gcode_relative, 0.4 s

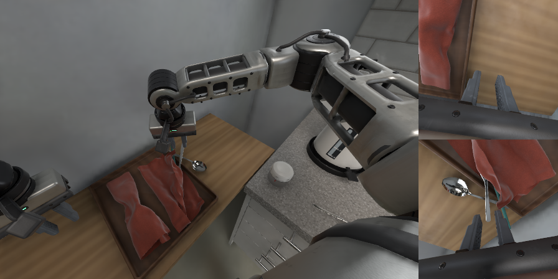R 458 -67 94, 23 -6 -97, 24 97 0, 23. L 331 214 91, 1 0 -100, -40 92 0, 26. Base. Head -22 45. Camera 115 -31 443, 66 -27 -71, -38 -93 0

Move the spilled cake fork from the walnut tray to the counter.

T1 G91 G1 X10.9 Y-4.6 Z-16.1 A0.3 B1.7 C-8.5 S23.3
